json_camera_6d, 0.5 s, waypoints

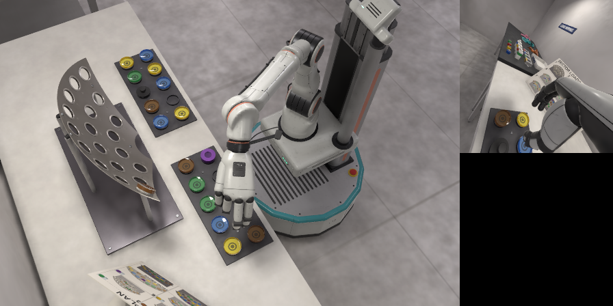R 29 168 1386, -8 69 72, 1 73 -69, 63, tips 21 24 176, 33 108 178, 9 109 178, -14 57 94, -30 55 85. Base. Camera 2254, 0 -54 -84
{"arm": {"position": [0.029, 0.168, 1.386], "rotation": [0.996, 0.054, 0.065, 0.005, 0.726, -0.688], "gripper": 0.063, "thumb": [0.021, 0.024, 0.176], "index": [0.033, 0.108, 0.178], "middle": [0.009, 0.109, 0.178], "ring": [-0.014, 0.057, 0.094], "little": [-0.030, 0.055, 0.085]}, "base": [0.000, 0.000, 0.000]}

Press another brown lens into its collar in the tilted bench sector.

{"arm": {"position": [0.080, 0.225, 1.433], "rotation": [0.998, -0.051, 0.042, 0.066, 0.838, -0.541], "gripper": 0.063, "thumb": [0.021, 0.024, 0.176], "index": [0.033, 0.108, 0.178], "middle": [0.009, 0.108, 0.177], "ring": [-0.014, 0.057, 0.094], "little": [-0.030, 0.055, 0.085]}, "base": [0.000, 0.000, 0.000]}
